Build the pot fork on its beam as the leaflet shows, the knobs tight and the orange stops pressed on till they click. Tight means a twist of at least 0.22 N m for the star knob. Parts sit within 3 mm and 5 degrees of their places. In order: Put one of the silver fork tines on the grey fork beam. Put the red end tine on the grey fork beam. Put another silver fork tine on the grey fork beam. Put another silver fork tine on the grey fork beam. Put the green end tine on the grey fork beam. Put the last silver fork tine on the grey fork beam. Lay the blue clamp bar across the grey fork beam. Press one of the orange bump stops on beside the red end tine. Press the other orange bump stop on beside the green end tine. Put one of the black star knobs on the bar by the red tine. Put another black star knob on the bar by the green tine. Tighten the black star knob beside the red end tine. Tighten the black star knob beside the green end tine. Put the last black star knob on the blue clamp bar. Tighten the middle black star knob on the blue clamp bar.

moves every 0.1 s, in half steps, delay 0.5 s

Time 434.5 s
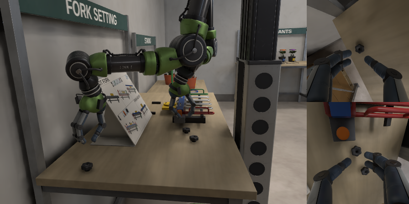C514 R528581492518598500598482493029t500477645i512523647m488523647e569510570 L440576420482597482558525577029t500524645i512478646m488478647e524508441

hold
hold
hold
hold
hold
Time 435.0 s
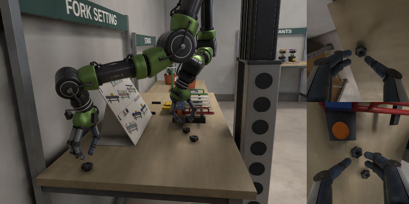C514 R528585492517598500598483495029t500477645i512523647m488523647e568510569 L439585417491599485548517586029t500524645i512478646m488478647e514505436

L503496504
R504500501
hold
R503500504
L502498502
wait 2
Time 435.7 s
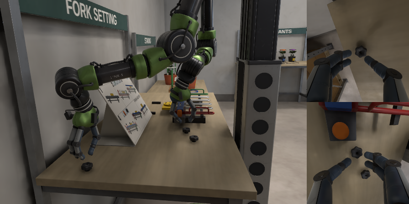C514 R528585492517598499598483495029t500477645i512523647m488523647e568510569 L439585417492598485548517586029t500524645i512478646m488478647e514505436

R502512502t500493501i500507500m500507500 L505510503t500507500i500493500m500493500
R504526501t500490501i500510500m500510500 L505524505t500510500i500490500m500490500
R504544501t500491500 L505540505
R502552502 L503550504500498500500
R502550502 L503548504
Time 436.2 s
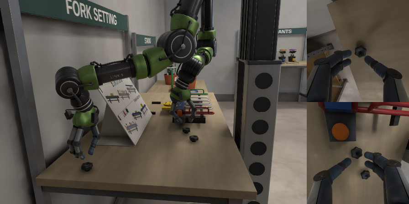C514 R528585492517598499598483495029t500477645i512523647m488523647e568510570 L439585417492599485548517586029t500524645i512478646m488478647e514505437

R502542500 L502538502
R502526500 L504522501
L502510502
hold
hold
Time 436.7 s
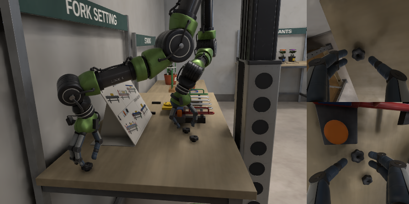C514 R528591492518598500598482495048t500467645i512532647m488532647e568510569 L439592418492599485547517586048t500533645i512468646m488468647e513504436

hold
Rt500504500i500495500m500496500 Lt500496500i500504500m500504500
Rt500512500i500488500m500488500 Lt500488500i500512500m500512500
Rt500503500i500497500m500497500
Rt500511497i500491498m500491498 Lt500494499i500505499m500505499
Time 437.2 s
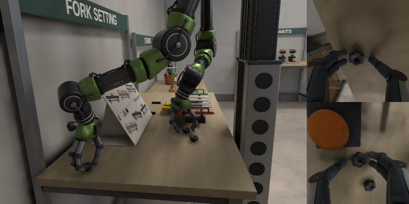C514 R528596492517598499598483495048t500467645i512532647m488532647e567510567 L439596418492599485547517587049t500533645i512468646m488468647e511503436

Rt500520493i500484495m500484495 Lt500485495i500511497m500512497
Rt500502501i500496500m500497500 Lt500482493i500513496m500514495
Rt500499501i500499500 Lt500482493i500514496m500515495
Rt500509497i500492497m500493498 Li500514496m500515495
R502496502t500520492i500484495m500485495 L502494502t500483494
R502472502t500520492i500484495m500485495 L502472502
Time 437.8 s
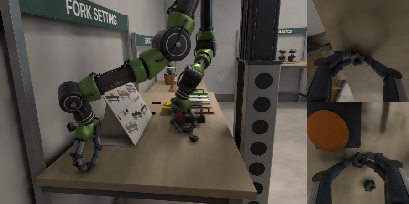C514 R528596492517598499598483495035t500474645i512525647m488526646e567510567 L439596418492599485547517587030t500524645i512477646m488477647e511503436

R500440502t500520492i500484495m500484495 L502448502t500484494
R499400506t500518493 L502430500
R493372519m500485495 L504428501
R478372552 L504446501
R459392589t500517494m500486496
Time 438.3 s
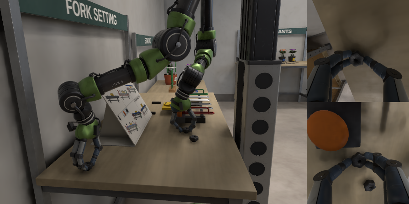C514 R528596492517598499598483495026t500478644i512522646m488522646e567510567 L439596418492599485547517587026t500521644i512478646m488478646e511503436

R444430622i500485496
R434462640
R432484648
R431496646
R440498626t500516494i500486495m500487496 L502498500
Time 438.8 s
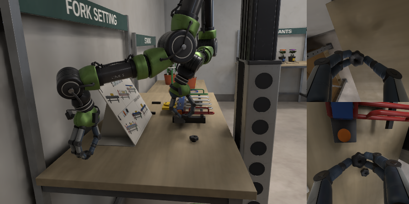C514 R527577494517599499598483495025t500479644i512521646m488521646e570509572 L439584418492599485547517587026t500521644i512479646m488478646e515505437

R455500600t500515495
R471500563i500487496m500488496
hold
hold
hold
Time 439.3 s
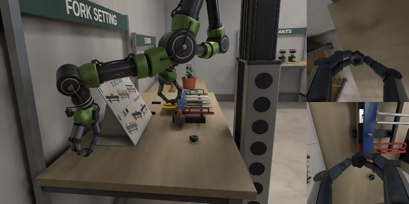C514 R514568520518598499598482495025t500479644i512521646m488521646e586506577 L439583418492599485547517587026t500521644i512479646m488478646e516505437

hold
hold
B498499500
B494495500
B488490500
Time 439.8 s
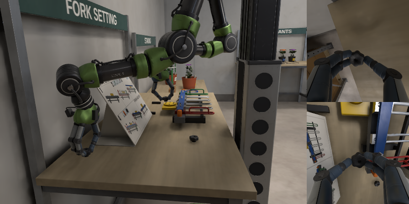C514 R508568533518598499598482495026t500478644i512521646m488521646e593505571 L439583418492599485547517587026t500521644i512479646m488478646e516505437

B481484500
B474479500
Lt500485495i500513496 B468474499
B462469499
B457465499
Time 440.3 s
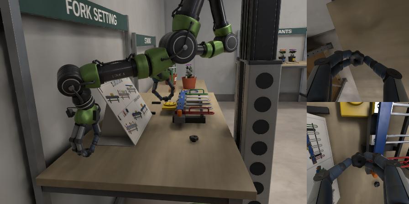C514 R509569534518598500598482495026t500478644i512521646m488521646e594505572 L441584419492599485547517587026t500521644i512479646m488478646e517505438

B453462500
B450459499
B447457499
B444455499
B443454500
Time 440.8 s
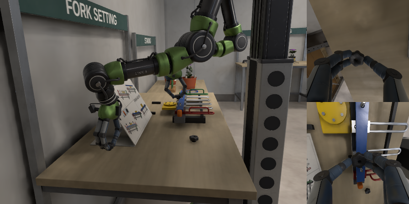C514 R527568545517598499598483494026t500478644i512521646m488521646e610505581 L459583430492599485547517587026t500521644i512479646m488478646e533506447

B443453499
Lt500485495i500512496m500514496 B443454499
B444454499
B446456500
Lm500513496 B450459499
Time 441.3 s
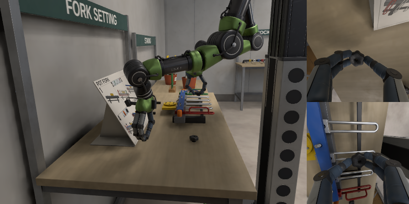C514 R557569563517598499598483494026t500478644i512521646m488521646e639505598 L488583448492599485547517586026t500522644i512479646m488478646e562505465

B453462499
B457465499
B462469500
L500500498 B468474500
B474478500
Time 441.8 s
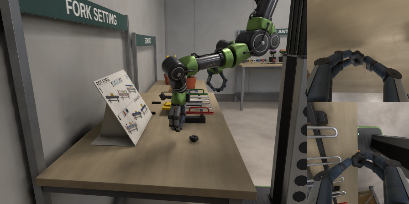C514 R590568582517598499598483494026t500478644i512521646m488521646e672505617 L521583467492599485548517586026t500522644i512479646m488478646e594505484

B480483499
B486489500
B493495500
hold
hold
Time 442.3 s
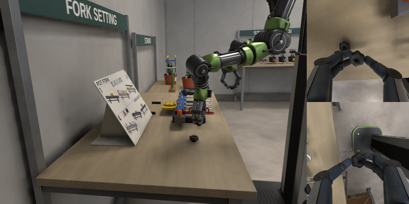C514 R613568595517599499598483494026t500478644i512521646m488521646e696505631 L544583481492598485548517586026t500522644i512479646m488478646e618505498

hold
hold
hold
hold
hold
